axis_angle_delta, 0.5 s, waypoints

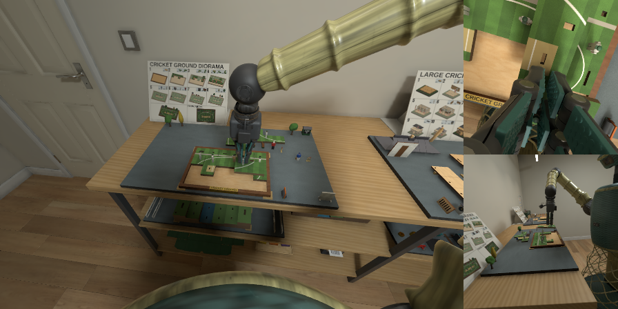R 547 -101 132, 9 -2 -100, -24 -97 0, 6. Base. Head -7 42. Camera 132 -11 511, 74 -9 -67, -12 -99 0

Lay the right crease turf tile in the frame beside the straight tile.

position: -1.8 -0.8 -4.8; rotation: -0.42 0.91 0.00 0.6; gripper: 0.0
base: 0.0 0.0 0.0
head: 0.1 0.0
